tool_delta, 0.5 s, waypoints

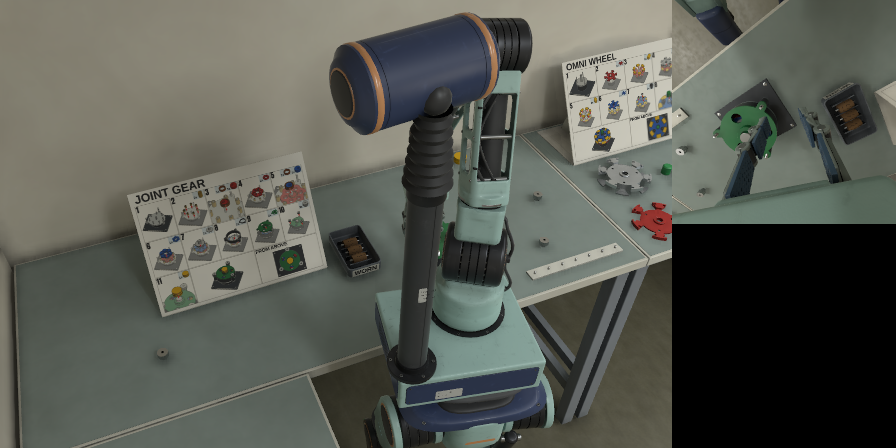R 179 1089 1166, 1 100 1, -100 1 -7, 52. Base. Camera 1224, -2 67 74, 100 2 0

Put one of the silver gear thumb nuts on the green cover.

R565693510499501455500 B500500500
